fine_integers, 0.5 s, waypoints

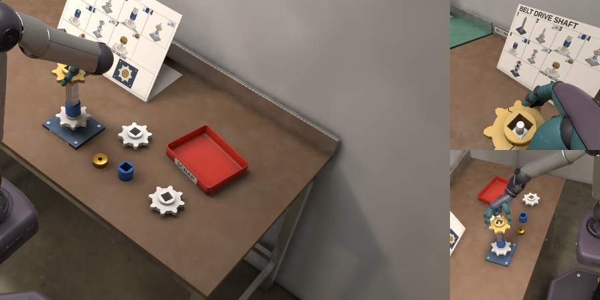R 508 135 223, -17 49 -86, 95 33 0, 75, tips 16 2 126, 23 90 126, 6 93 126, -10 43 56, -22 42 51. Camera -409 -765 1320, 63 28 -73, 54 -83 15
50788,13490,22295,-15494,-21717,-4252,7534,1556,150,12587,2301,9030,12576,608,9339,12574,-1004,4340,5558,-2191,4202,5106

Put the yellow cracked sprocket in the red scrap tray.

50694,13442,24545,-15459,-21720,-4246,6076,1463,1329,12608,2449,8299,12641,482,8289,12517,-1016,4369,5532,-2127,4119,5170
